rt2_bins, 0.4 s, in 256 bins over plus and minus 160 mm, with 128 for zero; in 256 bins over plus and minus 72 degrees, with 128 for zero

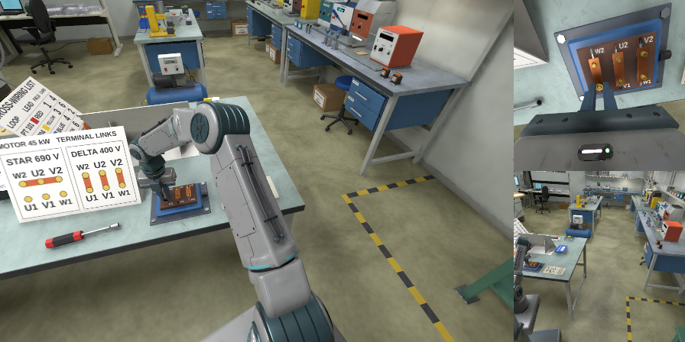R 651 106 73, 0 0 -100, -38 -93 0, 12. Base. Camera -5 108 722, 63 -38 -68, -51 -86 0

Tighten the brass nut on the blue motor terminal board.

0 128 128 128 129 128 37 238 128 128 128
